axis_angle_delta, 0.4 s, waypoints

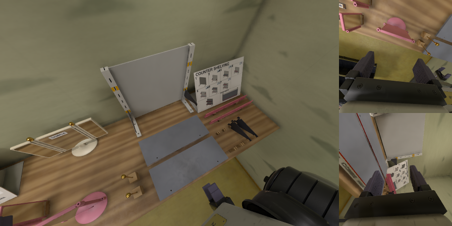R 107 -169 166, 99 -14 0, 0 0 100, 65. L 351 341 409, 0 0 -100, 0 -100 0, 94. Head -35 58. Camera 216 -40 735, 43 -30 -85, -57 -82 0

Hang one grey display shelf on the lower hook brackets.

right position: 2.3 -0.4 -13.5; rotation: -0.05 -1.00 0.01 0.6; gripper: 3.5
left position: 0.0 0.0 0.0
head: 0.1 0.0
